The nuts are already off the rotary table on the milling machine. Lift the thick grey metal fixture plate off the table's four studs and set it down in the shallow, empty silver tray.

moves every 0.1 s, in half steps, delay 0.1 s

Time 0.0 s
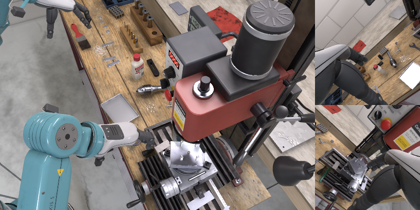C556 R485646315501600501590499543096t515488623i521606624m504606625e448630240 L438642412501600502410501457096t515512623i521394624m504394625e369648413

hold
R500504500 L500504500
R500512500e501520504 L500512500e503514499
R500526500e501540509 L500526500e504528499
R500538500e501554511 L502538501e506540500
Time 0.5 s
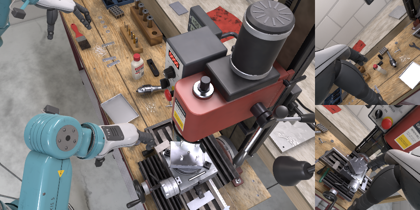C556 R485647315501600501590499543096t515488623i521606624m504606625e448631240 L438644412501600501410501457096t515512623i521394624m504394625e369649413

R502546501e501558509 L502546501e504546501
R502556501e500562506 L500554500e500554500
R500556500e501560504 L500554500e499552502
R500548500e503554505 L500548500e501546504
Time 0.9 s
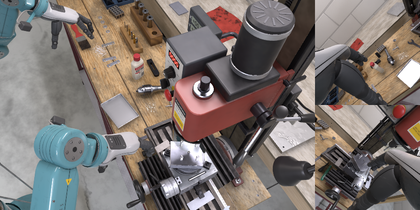C556 R486658315501600501590499543096t515488623i521606624m504606625e448644242 L438655412501600502410501457096t515512623i521394624m504394625e370659413

R500544500e505550506 L500544500e501542509
R500544500e505552506 L500544500e501540511
R500542500e506550506 L500542500e502538513
R500544500e506552506 L502544501e500540515
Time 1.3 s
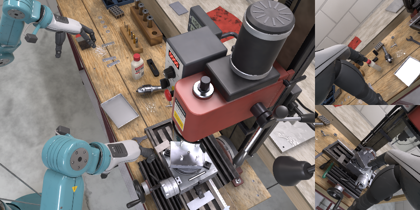C556 R486668315501600501590499543096t515488623i521606624m504606625e449655243 L438664412501600502410501457096t515512623i521394624m504394625e370668414

R500544500e506552506 L501546503e500540515
R499544502e506552506 L500546500e500540513
R499542502e506550508 L500542500e502538513
R500544500e506552506 L500542500e500538515
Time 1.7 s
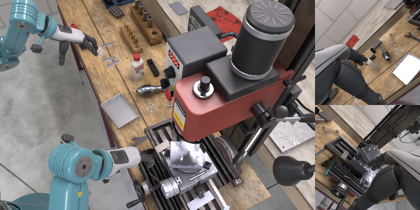C556 R486676315501600501590499543096t515488623i521606624m504606625e450666244 L438673412501600502410501457096t515512623i521394624m504394625e370677417

R500544500e506552506 L500542500e502538515
R500542500e508552507 L500542500e502538515
R501542498e508552509 L498544499e501538517
R501538498e510552509 L498538499e503536516
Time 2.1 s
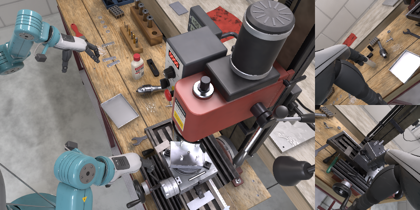C556 R486686315501600501590499543096t515488623i521606624m504606625e451677245 L438683412501600502410501457096t515512623i521394624m504394625e370685420

R500530500e511546512 L498528499e510530516
R500514500 L500516500
Re502514507 L500504500
hold
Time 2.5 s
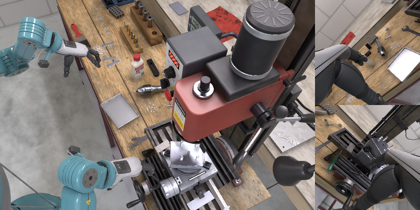C556 R486691315501600501590499543096t515488623i521606624m504606625e453686247 L438688412501600502410501457096t515512623i521394624m504394625e371691423

hold
hold
R500502500
hold
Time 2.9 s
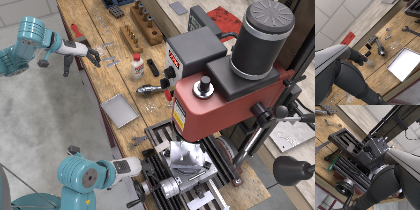C556 R486691315501600501590499543096t515488623i521606624m504606625e453687247 L438687412501600502410501457096t515512623i521394624m504394625e371691423

R504498501503506499500
R509494505507512498500e503492497
R510488507511518497500e505486491
R513486506516522497500e505482489
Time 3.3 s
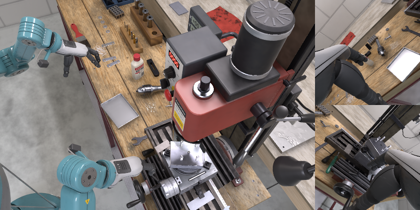C556 R487690316502600504593497538096t515488623i521606624m504606625e453686247 L438687412501600502410501457096t515512623i521394624m504394625e371691423

R514486509518528495500e505484489
R516488509518530495500
R516488509520530496500
R514490509520530496500
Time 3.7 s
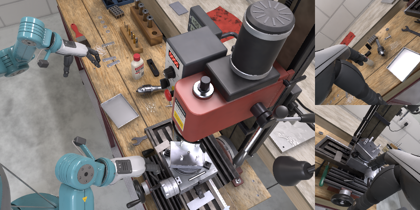C556 R490687318507598516598490518096t515488623i521606624m504606625e454683246 L438687412501600502410501457096t515512623i521394624m504394625e371691423

R514490509521532494500
R514490509519532493500
R514492509519532493500
R513494506518532495500
